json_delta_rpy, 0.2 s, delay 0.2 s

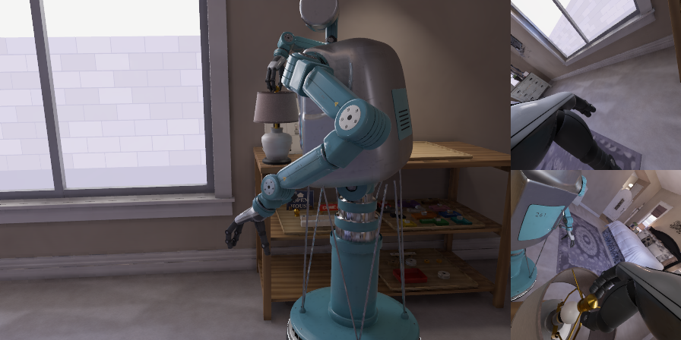R 453 -254 1066, 0 0 -100, 8 100 0, 36, tips 15 22 124, 24 72 125, 7 72 125. L 191 375 631, 0 0 -100, -100 0 0, 96, tips 15 12 123, 21 -106 124, 4 -106 125. Base. Camera -397 1263 1097, 52 -82 -22, -85 -53 -2

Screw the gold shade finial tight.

{"right": {"position": {"x": -0.8, "y": -0.1, "z": 0.2}, "rotation": {"roll": 0.2, "pitch": -0.2, "yaw": 8.9}}}
